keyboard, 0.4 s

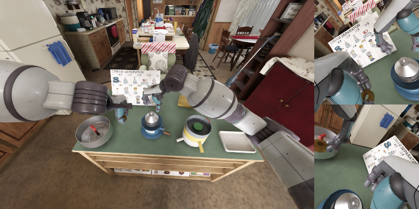R -29 442 430, 0 100 0, -76 0 64, 60, tips 21 18 153, 29 98 154, 6 98 154. L -170 418 334, 0 100 0, 7 0 -100, 26, tips 21 -31 153, 30 -76 154, 6 -79 155. Base. Head 0 45. Camera 1458, 0 71 71, 100 0 0

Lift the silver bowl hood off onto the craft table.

R> a8 f4 s5 x1 L> x15
